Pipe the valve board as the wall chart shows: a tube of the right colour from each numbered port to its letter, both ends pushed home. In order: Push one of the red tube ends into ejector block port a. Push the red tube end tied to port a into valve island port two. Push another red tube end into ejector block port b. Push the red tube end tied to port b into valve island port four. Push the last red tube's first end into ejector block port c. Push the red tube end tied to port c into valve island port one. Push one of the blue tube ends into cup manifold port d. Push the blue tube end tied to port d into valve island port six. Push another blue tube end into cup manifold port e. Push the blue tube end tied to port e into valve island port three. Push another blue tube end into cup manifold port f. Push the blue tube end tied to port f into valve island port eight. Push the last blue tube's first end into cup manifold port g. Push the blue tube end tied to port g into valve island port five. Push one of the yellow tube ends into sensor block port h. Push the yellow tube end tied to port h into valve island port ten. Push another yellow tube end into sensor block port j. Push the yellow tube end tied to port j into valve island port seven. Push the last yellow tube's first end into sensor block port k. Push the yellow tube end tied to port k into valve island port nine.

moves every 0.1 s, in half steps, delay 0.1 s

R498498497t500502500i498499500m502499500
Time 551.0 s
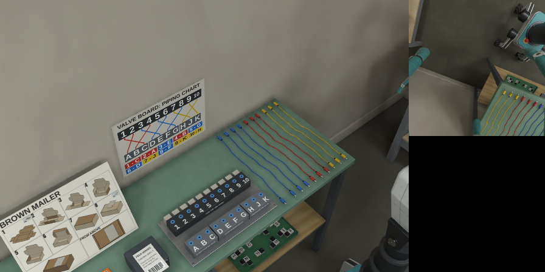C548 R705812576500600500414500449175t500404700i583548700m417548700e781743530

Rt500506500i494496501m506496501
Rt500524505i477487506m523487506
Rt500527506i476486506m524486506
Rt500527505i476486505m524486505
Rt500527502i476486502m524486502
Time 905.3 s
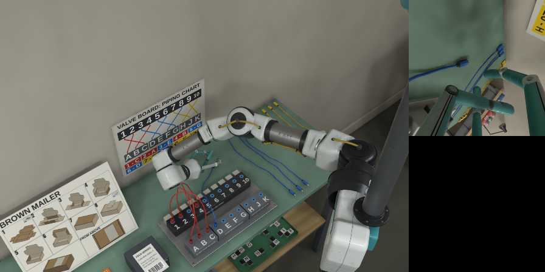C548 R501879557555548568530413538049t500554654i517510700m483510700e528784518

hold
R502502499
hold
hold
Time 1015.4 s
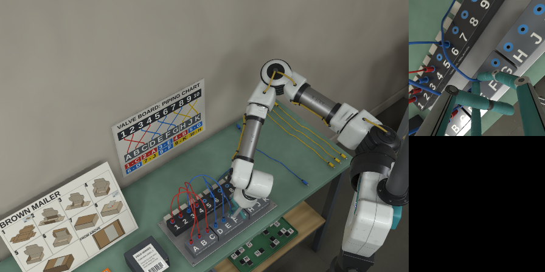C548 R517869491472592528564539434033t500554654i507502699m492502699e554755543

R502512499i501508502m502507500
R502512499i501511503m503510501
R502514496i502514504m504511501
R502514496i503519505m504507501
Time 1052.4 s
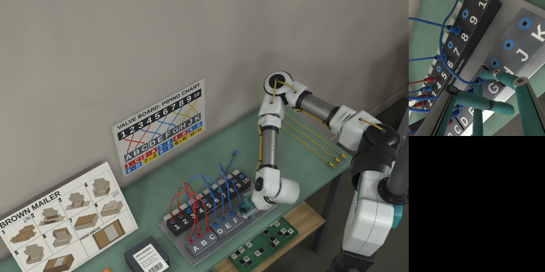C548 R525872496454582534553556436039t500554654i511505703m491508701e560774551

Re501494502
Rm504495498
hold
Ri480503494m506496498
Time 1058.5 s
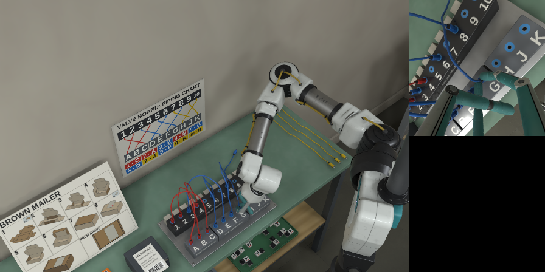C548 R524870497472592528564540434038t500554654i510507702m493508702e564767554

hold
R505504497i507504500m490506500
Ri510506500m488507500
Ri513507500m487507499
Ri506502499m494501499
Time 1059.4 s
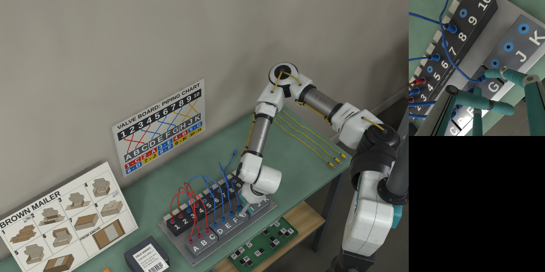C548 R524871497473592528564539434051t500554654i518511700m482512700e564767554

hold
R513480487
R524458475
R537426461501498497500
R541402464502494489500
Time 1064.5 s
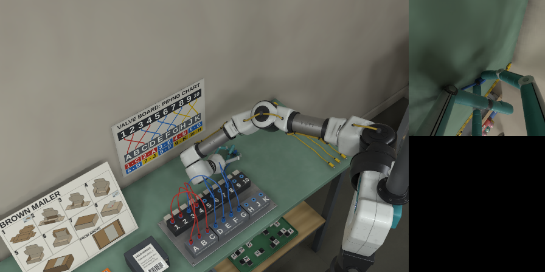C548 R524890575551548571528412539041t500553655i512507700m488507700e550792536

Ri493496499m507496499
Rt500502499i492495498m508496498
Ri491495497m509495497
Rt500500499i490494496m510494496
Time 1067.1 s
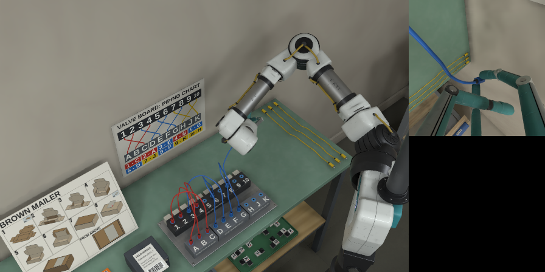C548 R535822561514554583510416553039t500553654i512505701m489505700e576735555

R467408414502492499500e471408428
R463414412500486500500e476418427
R456424409500478500500e479414418
R451432408499472498500e484428425
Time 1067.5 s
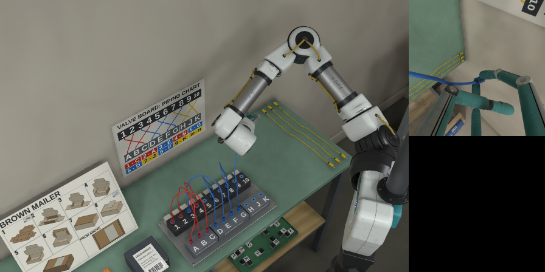C548 R529807547509553584507415553039t500553654i512505701m489505700e571720542

R444442408499464498500e486444435
R438452409497460499500e491462453
R432466415496452501500e496474469
R430478424493446500500e506480484
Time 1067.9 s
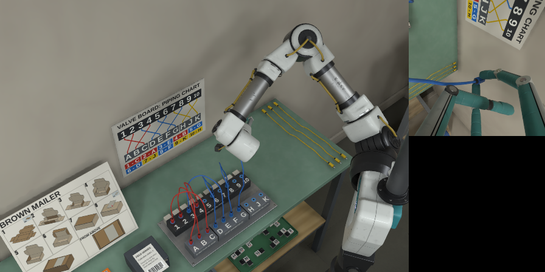C548 R519798534495554584497416553039t500553654i512505701m489505700e568713533

R434490433492442498500
R436502444489440495500
R439514454487440494500e525522548
R437524463483442492500e528536563
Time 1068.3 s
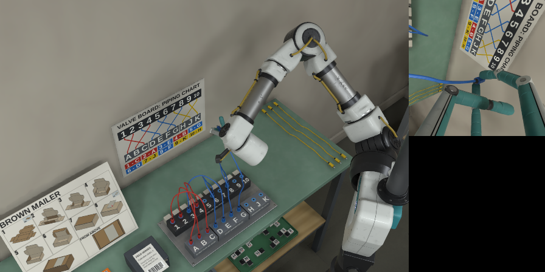C548 R506796522470557576478418553039t500553654i512505701m489505700e569710531

R436542473477446487500e527550573
R433556482471454478500
R436570494464468471500
R442580503458480465500
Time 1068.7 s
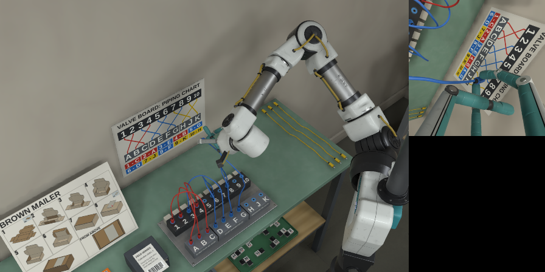C548 R492805515454571553452430553039t500553654i512505701m489505700e573719544

R452582510456494462500
R462580515455502460500
R471574517455508460500
R478572517455510460500
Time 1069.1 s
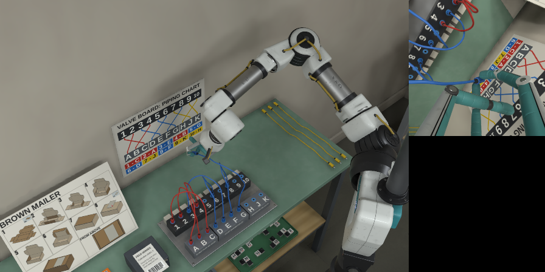C548 R485820516471590531437457565039t500553654i512505701m489505700e570733550

R482572517456512462500
R486572514456512462500
R489574512454512463500
R492576510454512463500
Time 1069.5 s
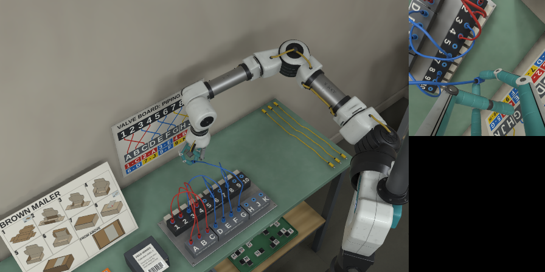C548 R483832517491599510436487576039t500553654i512505701m489505700e566744552

R496580505456512462500
R501584502459514460500
R507588493464512459500
R513588484471510459500
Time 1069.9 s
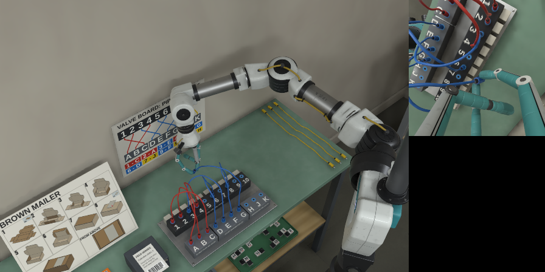C548 R484847517517597480444526579039t500553654i512505701m489505700e557764548

R521584474479508468500e456582452
R526576466486506478500e473562467
R527562465e489540488
R526552466498500497500e502532499
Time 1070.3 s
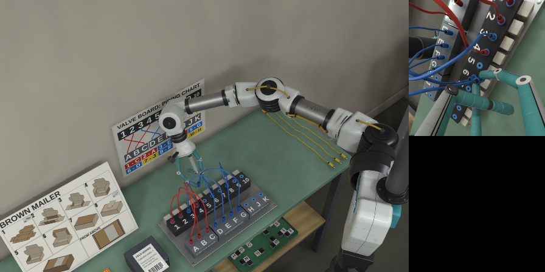C548 R487860513532589468454544577039t500553654i512505701m489505700e552774542

R520538472
R515530476
R509516484
hold
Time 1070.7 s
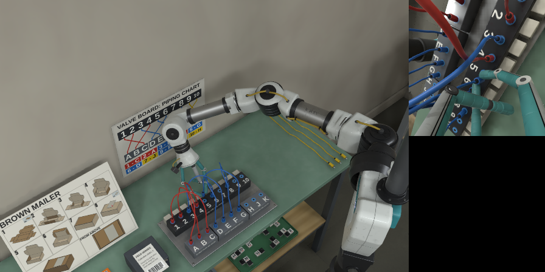C548 R491868508534588467455546576039t500553654i512505701m489505700e552778543

hold
hold
R505500497496500501500
R505502497488500501500
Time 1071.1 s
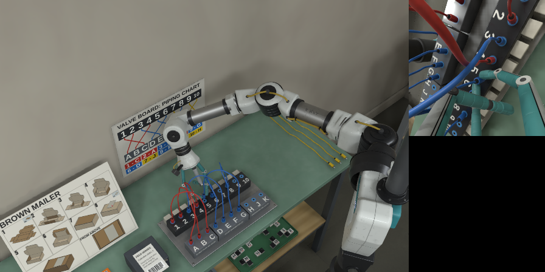C548 R491869507534588466455546576039t500553654i512505701m489505700e553779543

R506506498
R504508499
R502508496
R502506496
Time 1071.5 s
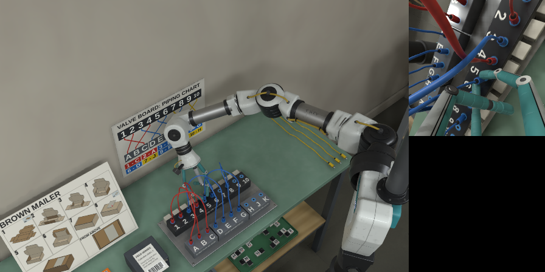C548 R492871507534586462455550574039t500553654i512505701m489505700e553781543

R502506496
R502504499
R501502497
hold
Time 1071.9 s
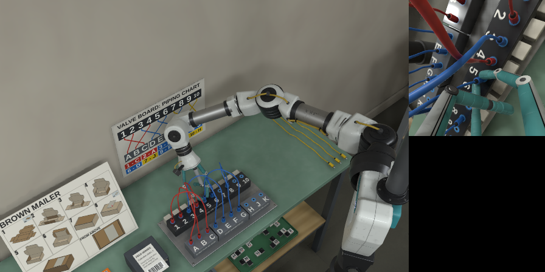C548 R492872507534586462455550574039t500553654i511504701m489505700e553782543

R502500496
hold
hold
hold
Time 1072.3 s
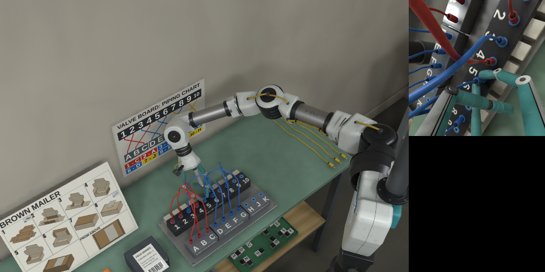C548 R492872507534586462455550574039t500553654i511504700m489505700e553782543

Rm504499499
hold
hold
Ri490499498m510498498
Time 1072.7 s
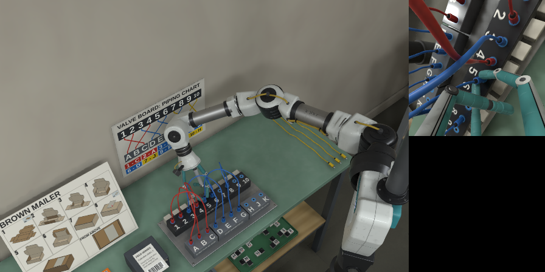C548 R492872507534586462455550574039t500553654i511504700m489504700e553782543

Ri485498497m514497497
Ri484500497m515498497
Ri481500495m518499495
Ri478501493m521499493
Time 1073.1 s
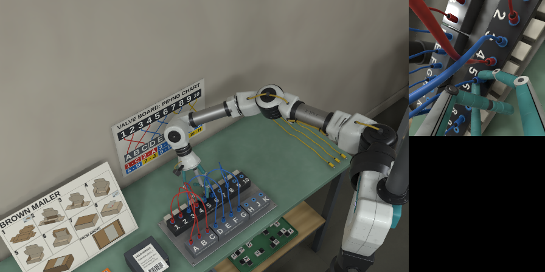C548 R492872507534586462455550574037t500553654i510504701m489504701e553782543

Ri477502493m522500493
hold
hold
hold
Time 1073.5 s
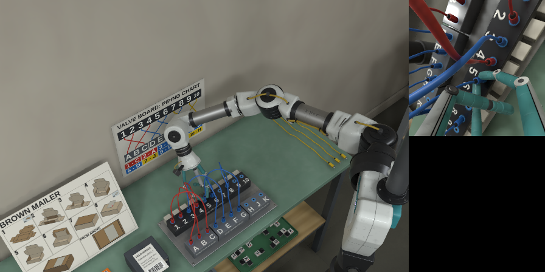C548 R492872507533586462455550574037t500553654i510505701m490505702e553782543

R502502499
R501504497
R501504497
hold
hold
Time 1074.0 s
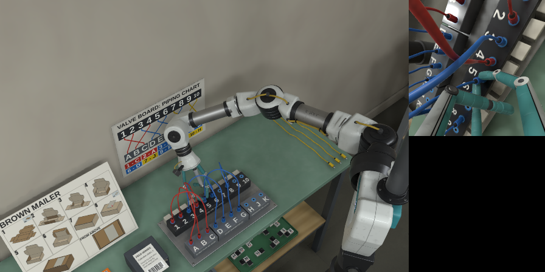C548 R492872507534586462455550574037t500553654i509505701m490505701e553782543

R502504499
R502506499
hold
R502504496
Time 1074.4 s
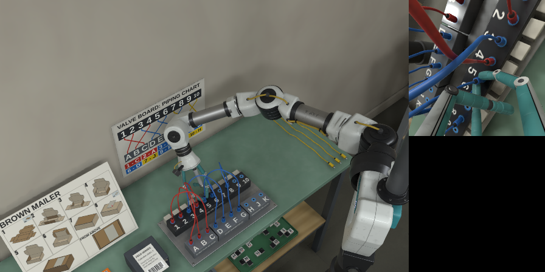C548 R492872507533586462455550574037t500553654i509505701m490505701e553783542

hold
hold
Ri507504500m493504500
Ri509505500m491505500
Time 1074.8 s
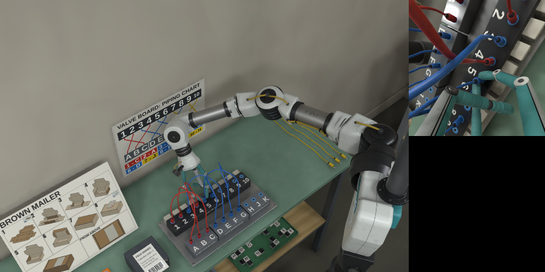C548 R492872507533586462455550574037t500553654i509505701m490505701e553783542

Ri509505500m491505500
Rm496502500
Ri499500499m502499499
Ri497499499
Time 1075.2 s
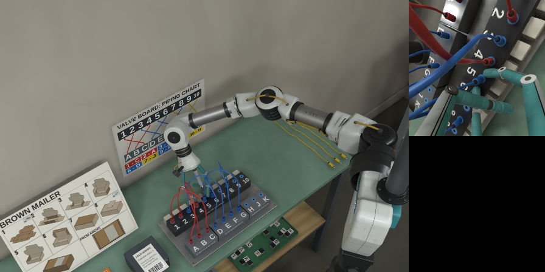C548 R492873507534586462455550574051t500553654i518510701m481510701e553783542

Rm503499499
hold
Rm501500499
hold
Ri500500499
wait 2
R505488497503500508500
R508478494507500514500
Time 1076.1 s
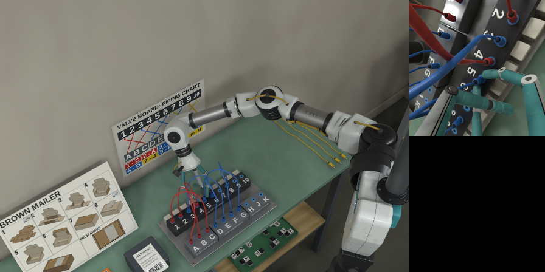C548 R492873507534586462455550574046t500553654i515509699m485509699e553783542

R509470496509500521500
R511470495509500521500
R507480496507500514500
hold
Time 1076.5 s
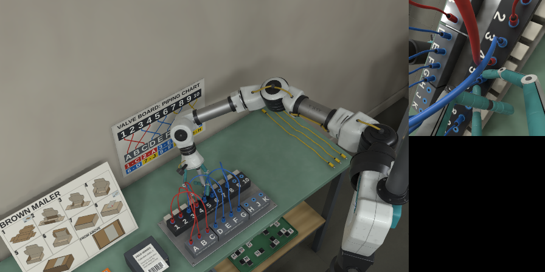C548 R492870507525591466450542576046t500553654i516509699m485509699e558778549

hold
hold
hold
Ri492496500m508496500
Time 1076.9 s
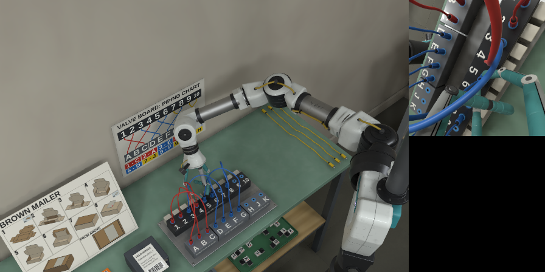C548 R492869507522592468449539577046t500553654i516509699m485509699e560776551

hold
hold
hold
Ri497498500m502498500
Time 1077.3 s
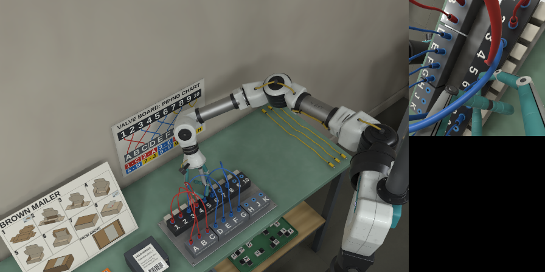C548 R492869507522592468449539577036t500553654i509505700m491505700e560776551

Ri495498500m504498499
Ri494497500m505497499
Ri493498499m506498498
Ri493499497m508499497
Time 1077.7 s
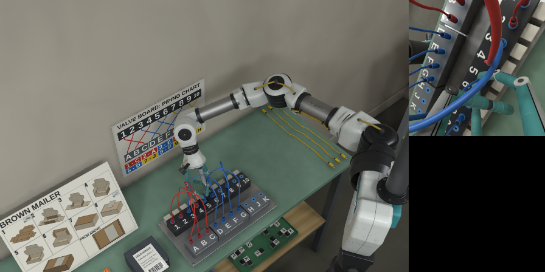C548 R492869507522592468449539576035t500553654i508503701m491503700e560776551

Ri492500496m509500496
hold
hold
hold
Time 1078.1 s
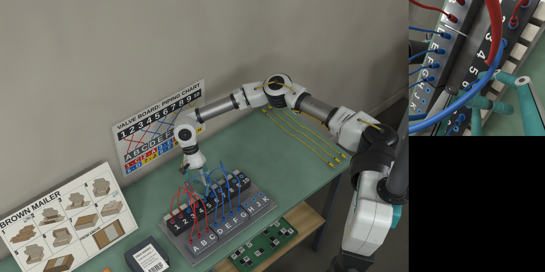C548 R492869507522592468449539576035t500553654i509504700m491504699e560776551

R502500496498500501500
R502502496
R502504496
R502506496
R502508496
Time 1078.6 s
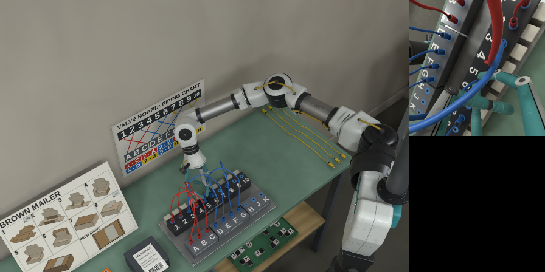C548 R492869507522592467449540576035t500553654i509504699m491504699e560776551

R501508497i499501500m502502501
R502508499i498503500m503503501
R502510499i497505501m505506502
R503512498i495506501m506508502
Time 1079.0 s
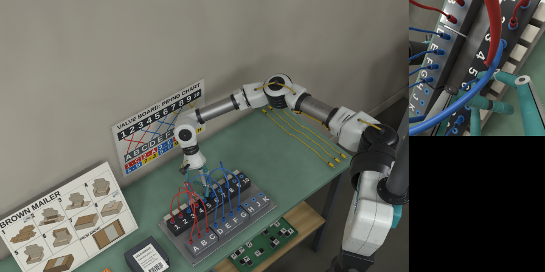C548 R492870507522592467449540576035t500553654i509503699m491502699e560777551

R503514498i494507501m506511502
R502516499i492507500m507513501
R502516499
hold
